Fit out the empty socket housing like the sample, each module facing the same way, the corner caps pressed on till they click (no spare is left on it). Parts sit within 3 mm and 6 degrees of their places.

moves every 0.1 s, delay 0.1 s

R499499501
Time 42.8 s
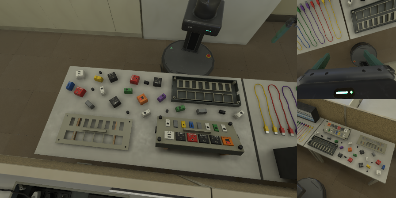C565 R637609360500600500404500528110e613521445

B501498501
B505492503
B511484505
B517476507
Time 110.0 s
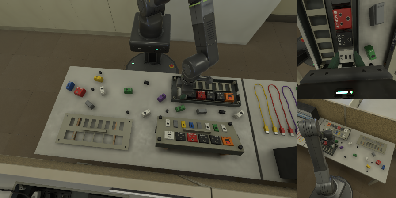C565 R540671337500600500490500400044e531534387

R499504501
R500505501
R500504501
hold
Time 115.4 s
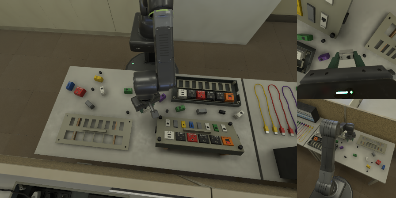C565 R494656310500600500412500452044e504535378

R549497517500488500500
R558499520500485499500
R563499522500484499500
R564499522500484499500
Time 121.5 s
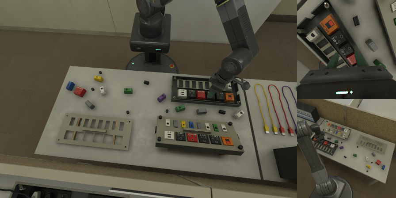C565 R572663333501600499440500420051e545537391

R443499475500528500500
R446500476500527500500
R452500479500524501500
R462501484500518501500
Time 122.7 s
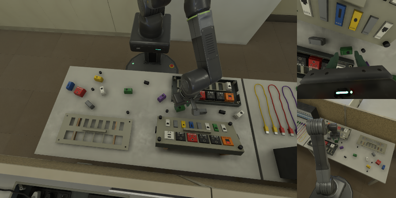C565 R536667316500600500404500472051e527539378

R500516501
R500513501
R499507501
R499503501
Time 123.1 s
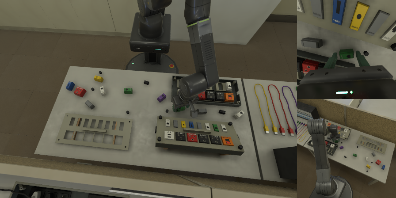C565 R537673316500600499404500472061e529543375

hold
hold
hold
R499499501500500501471
hold
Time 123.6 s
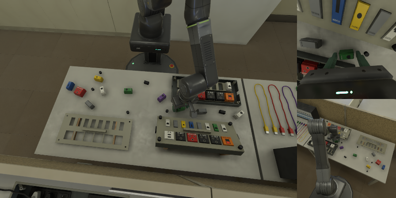C565 R536674316500600499404500472061e529543375

R500499501500500500500
hold
hold
hold
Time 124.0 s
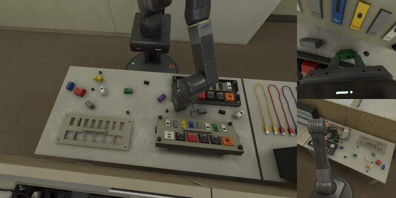C565 R536674316500600500404500472044e529543375

R499496500
R499489500
R500479501
R500468501
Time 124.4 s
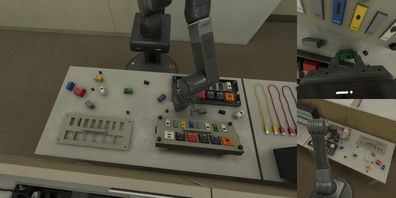C565 R536671316500600500404500472044e529542376

R502467502500499500500
R505476504500497500500
R514487509500492500500
R525494515500485500500
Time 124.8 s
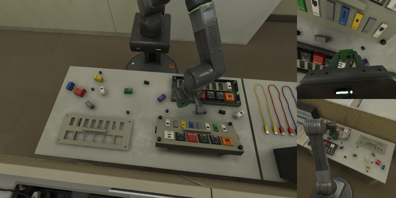C565 R538659317500600499405500468044e527536382

R538498521501478500500
R548499526501472500500
R553500530500469500500
R555500531500468499500
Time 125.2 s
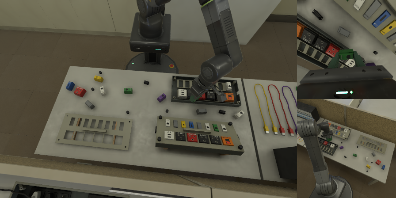C565 R556659327499600500422499437044e534534388

R555499531501467499500
R555499531501467500500
R552499529500470500500
R547499526500473499500
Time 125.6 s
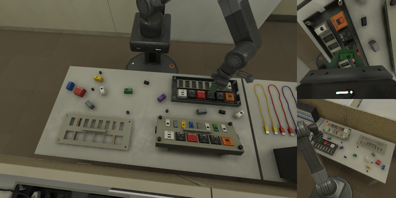C565 R580659340499600500461500408044e546535396

R537502521500478499500
R525508515500485500500
R514513508500492500500
R505516503500496499500
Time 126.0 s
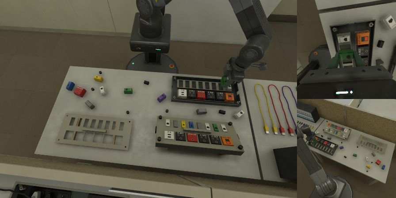C565 R594661348499600500488500401044e554537401

R500514501
hold
hold
hold
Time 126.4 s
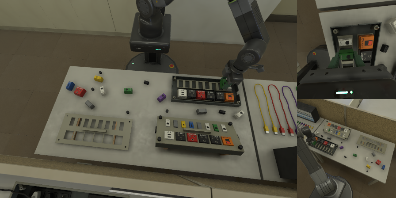C565 R595666348500600500491500400044e557540400

R499501501
R499502501
R499504501500501499500
R499504501
R499505500
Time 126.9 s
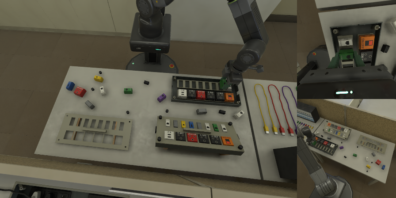C565 R595667348500600500490500401044e557541399

R499505500
R499505501
R499504501
R499505501
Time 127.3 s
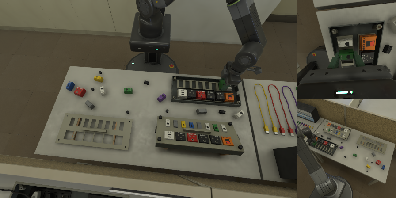C565 R595670348500600500490500401044e558542398

R499505500
R499505500
R500505501
hold
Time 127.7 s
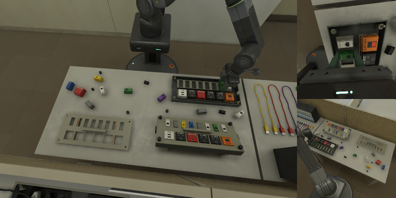C565 R595672348500600500490500401044e559543398

hold
R499500501500500500514
R499500501500500500507
hold
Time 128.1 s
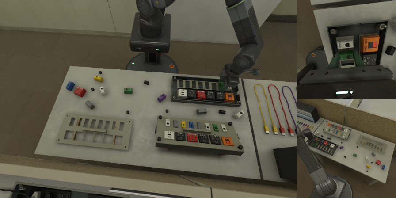C565 R595673348500600500490500401044e560544398

hold
hold
hold
R499498500
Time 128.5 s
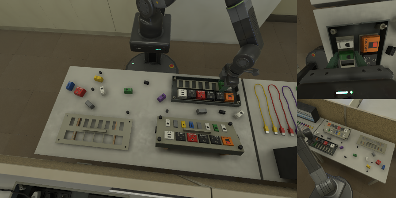C565 R595673348500600500490500401051e560544397

R499491500
R500482500500501500500
R501476497500503500500
R502476492500506500500
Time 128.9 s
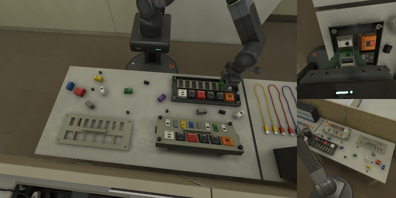C565 R595668348500600500488500401051e558542399

R507484478500514500500
R512494464500523500500
R517500450500532500500
R519500440500538500500
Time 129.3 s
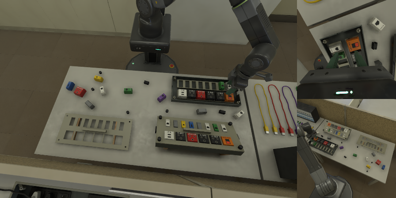C565 R599663336500600500463500407051e557543396

R519500440500538500500
R516500447500534500500
R512503462500525500500
R508506477499515500500
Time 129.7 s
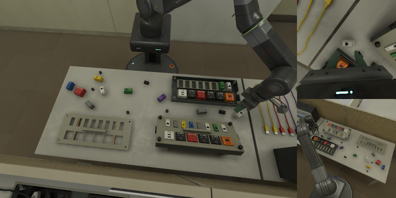C565 R607663312499600501421500439051e562559382

R504505490499507499500
R500501497
hold
hold
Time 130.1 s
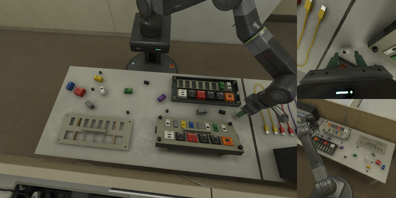C565 R609665308500600501415500447051e564566378

R501506502499500500510
R501512502499499500500
R501516501
R500515500
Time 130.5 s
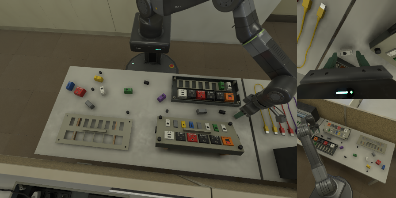C565 R609669308500600500416500446061e564567378

R499512501
R499507501
hold
hold
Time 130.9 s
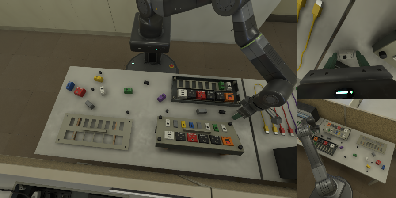C565 R609674308500600500416500446061e565570377

hold
R499499501500500500471
hold
hold
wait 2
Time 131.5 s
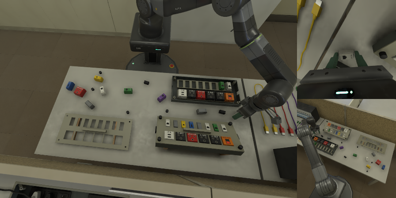C565 R609674308500600500416500446045e566570377

hold
R499495501
R499487501
R500476501
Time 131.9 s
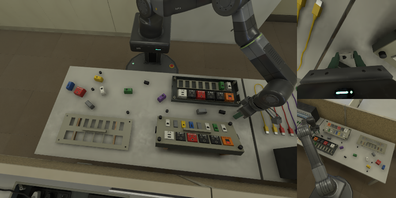C565 R609673308500600500416500446044e565570377

R500466501
R498467504500504500500
R495477508500511500500
R492489515500521500500
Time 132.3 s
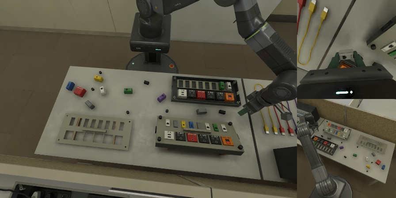C565 R609661309500600500414500450044e563564379

R488495521500532500500
R485498526500539500500
R484498529500543500500
R483499531500546500500
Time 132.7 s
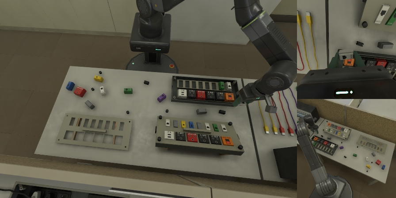C565 R604659318500600500400500497044e560555384

R483499531501547500500
R483499531501546500500
R483499531500546500500
R483498531500546500500
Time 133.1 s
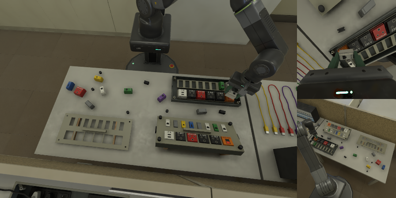C565 R596659331500600500421500561044e556545391

R483498530500547500500
R483499529500545500500
R484499528500542500500
R487501523500535500500
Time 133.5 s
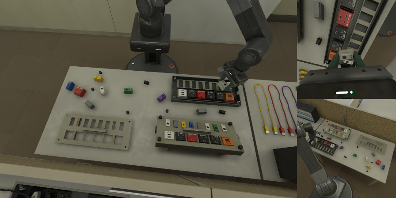C565 R589659343500600500477500597044e552537398

R491506516500525500500
R495512510500514500500
R498517504500506500500
R498515501
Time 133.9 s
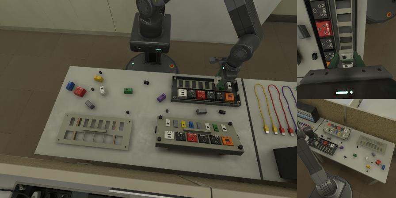C565 R586663349500600500509500600044e551535401

R499507500
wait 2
R499499501
hold
R499501500
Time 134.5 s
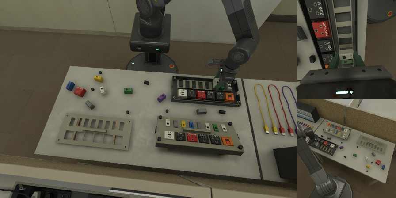C565 R586666349500600500509500600044e553537400

R500503500
R500505500
R500505501
R499505501
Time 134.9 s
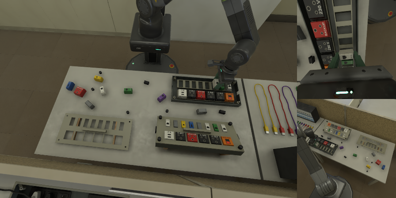C565 R586667349500600500509500600044e553538399

R499505501
R499505500
R499505500
R499504501
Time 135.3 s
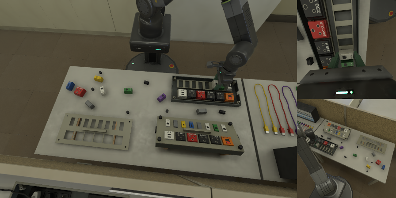C565 R586670349500600500509500600044e554539398

R499506501
R499508501500500500500
R499509501
R499504501
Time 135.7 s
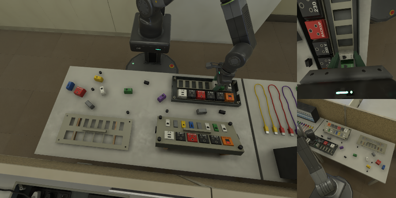C565 R586672349500600500510500599044e555540397

R499501501
hold
hold
R499501501500500500514
R499500501500500500507
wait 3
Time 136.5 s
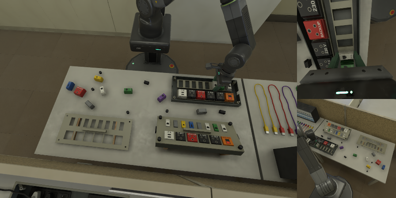C565 R586673349500600500510500599052e556541397

hold
R499497500
R500489500
R499481500
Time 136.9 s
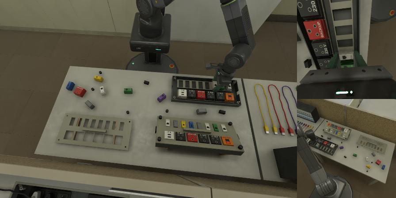C565 R586672349500600500510500599051e556541397

R495476500
R488477499500498500500
R474486497500496500500
R460495495500494500500
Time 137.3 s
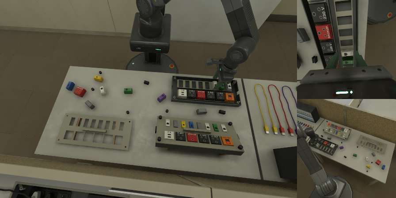C565 R583663349500600500508500600051e551535400

R445498493500491500500
R436499492500489500500
R432499491500489500500
R432500491500489500500
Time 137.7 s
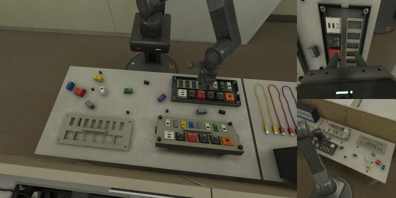C565 R559663345500600500494500600051e540531398

R432500491500489501500
R432500491500489501500
R431499491499489500500
R431499491499489500500
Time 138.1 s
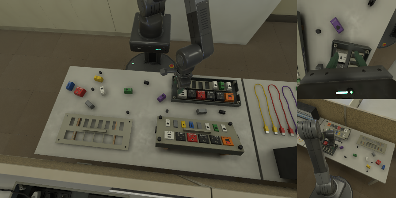C565 R530663341501600500478500598051e525528393

R431499491500489501500
R432499490500489501500
R432500490500489501500
R431500491500489501500
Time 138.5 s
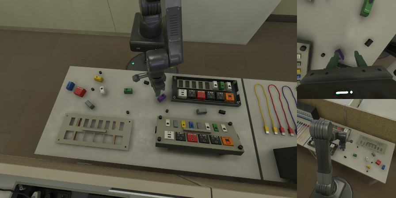C565 R500663336501600500462500593051e510527388

R431500490500489501500
R431499490500489501500
R432499490499488501500
R432500491499488501500
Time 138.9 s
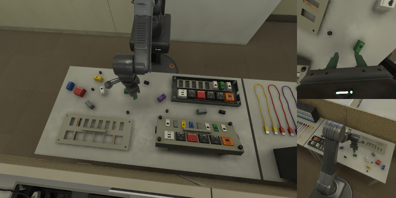C565 R471663332501600500448500585051e494530384

R432500490500489501500
R431499490500489501500
R431499490500489501500
R434499491500490501500
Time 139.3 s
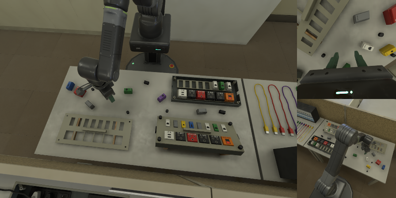C565 R442663328501600500434501575051e478535380

R441500492500491501500
R451501493500492501500
R466505495500494501500
R480506497500496501500
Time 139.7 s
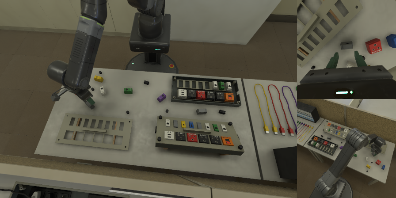C565 R418663324501600500425500566051e463542377

R492504500
hold
hold
hold
